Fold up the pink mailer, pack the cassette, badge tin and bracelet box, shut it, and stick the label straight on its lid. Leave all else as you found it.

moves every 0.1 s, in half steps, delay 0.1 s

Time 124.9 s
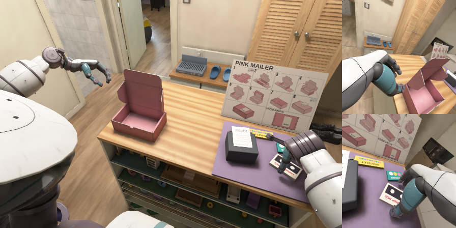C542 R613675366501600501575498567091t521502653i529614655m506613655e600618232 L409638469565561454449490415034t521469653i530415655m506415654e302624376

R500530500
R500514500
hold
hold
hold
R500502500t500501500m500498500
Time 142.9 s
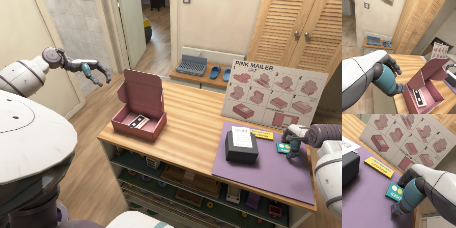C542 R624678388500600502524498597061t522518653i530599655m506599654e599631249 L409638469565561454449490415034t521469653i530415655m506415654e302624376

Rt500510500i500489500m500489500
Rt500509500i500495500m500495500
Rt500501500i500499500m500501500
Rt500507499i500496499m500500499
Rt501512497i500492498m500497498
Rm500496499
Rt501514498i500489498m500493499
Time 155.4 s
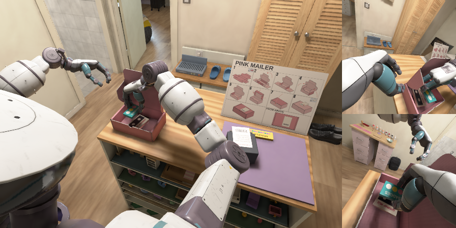C542 R450657439494600494417498556050t521523653i530592655m506594655e543644348 L409638469565561454448490415034t521469653i530415655m506415654e302624376

R502498496503500500500
R500500500
hold
hold
hold
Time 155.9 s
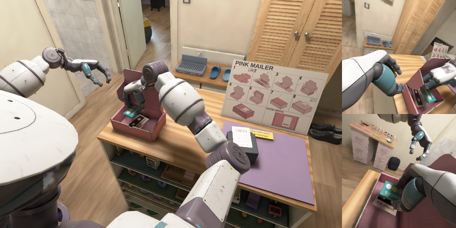C542 R450657439494600496417498556050t521523653i530592655m506594655e543644348 L409638469565561454449490415034t521469653i530415655m506415654e302624376

R502520499
R503540500e503514490
R501554502e503518488
R501554502
R500554500
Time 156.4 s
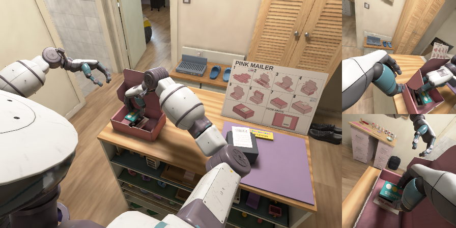C542 R450667439494600495417498556050t521523653i530592655m506594655e543648345 L409638469565561454449490415034t521469653i530415655m506415654e302624376

R502544499
R502534499
R500524500
R500512500
hold
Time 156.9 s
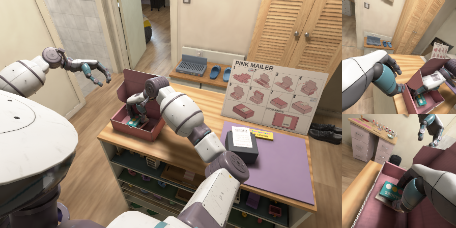C542 R450675439494600496417498556050t521523653i530592655m506594655e543652343 L409638469565561454449490415034t521469653i530415655m506415654e302624376

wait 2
Rt500510499i500494499m500496499
Rt499500500i500499500m500499500
Rt500499500i500501500m500501500
hold
Rt501500500i500501500m500501500
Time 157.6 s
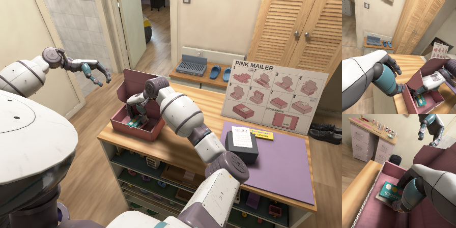C542 R450675439494600496417498556054t521520653i530594655m506595655e543652343 L409638469565561454449490415034t521469653i530415655m506415654e302624376

Ri500501500m500501500
Rt500495500i500506500m500505500
Rt500491500i500509500m500508500
Rt500493500
Rm500503500
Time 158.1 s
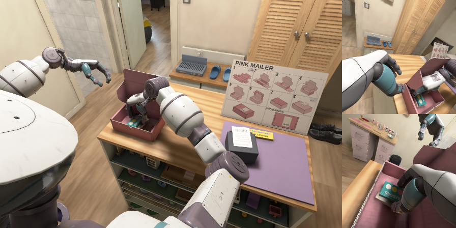C542 R450675439494600496417498556069t521513654i530602655m506603655e543652343 L409638469565561454449490415034t521469653i530415655m506415654e302624376

Ri500501500
hold
hold
Rt500501500
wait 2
R498466494t500501500i500499500m500499500
R494430487t500505500i500497500m500498500
R494412479t500501500i500499500m500499500
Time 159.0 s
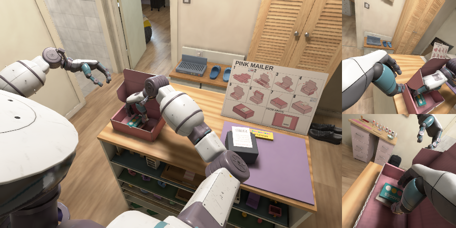C542 R450668437494600496417497556067t521514654i530602655m506602655e543650344 L409638469565561454449490415034t521469653i530415655m506415654e302624376

R498418471t500505500i500497500m500498500
R516434452t500498500i500501500m500500499
R535450432i500501500
R552466421
R562474418m500500501e568496447
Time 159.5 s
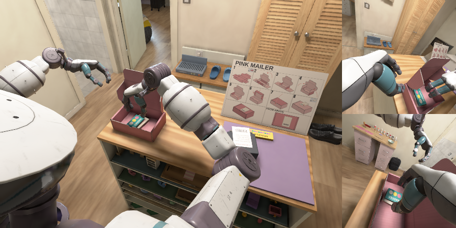C542 R456652423494600497417497556067t521515654i530602655m506602654e553646339 L409638469565561454449490415034t521469653i530415655m506415654e302624376

R573480427e570494440
R583484437
R589490445
R592492448
R593490450
